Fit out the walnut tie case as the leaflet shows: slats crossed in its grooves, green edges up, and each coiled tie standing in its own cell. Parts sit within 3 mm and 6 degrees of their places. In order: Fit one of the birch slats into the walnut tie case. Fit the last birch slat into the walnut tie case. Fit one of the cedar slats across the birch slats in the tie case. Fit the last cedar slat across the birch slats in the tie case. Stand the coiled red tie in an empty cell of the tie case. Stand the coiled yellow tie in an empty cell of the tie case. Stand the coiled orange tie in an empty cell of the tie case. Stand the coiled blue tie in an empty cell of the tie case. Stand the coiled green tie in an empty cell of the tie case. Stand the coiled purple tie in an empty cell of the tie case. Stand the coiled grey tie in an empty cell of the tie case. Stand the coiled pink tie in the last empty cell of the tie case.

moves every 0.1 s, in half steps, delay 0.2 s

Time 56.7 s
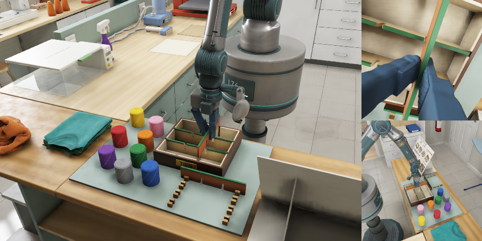C532 R518657470500600500591500459004e539508509

R501498502
hold
R500504500
R500512500500502500500
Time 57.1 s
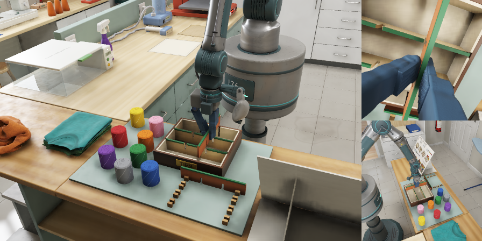C532 R518657470500600500591500459004e539508509

R500520500
R500526500
R500538502
R499546504
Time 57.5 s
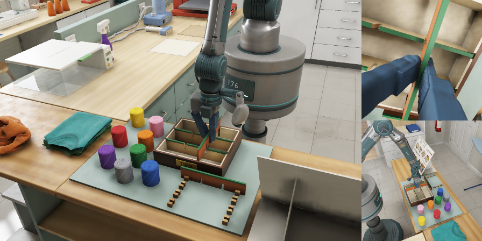C532 R518661469500600501591500458004e538511506

R501538502
R501522502
R501508504
hold
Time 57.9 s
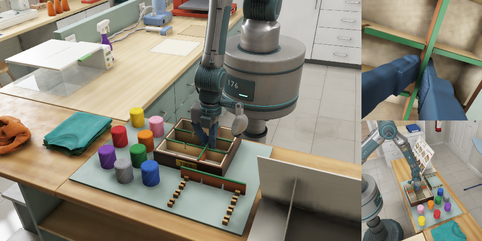C532 R518670469500600501591500458004e536517502

hold
R501498502500498500514
R501498502500500500506
R500498502500500500500
R500498502
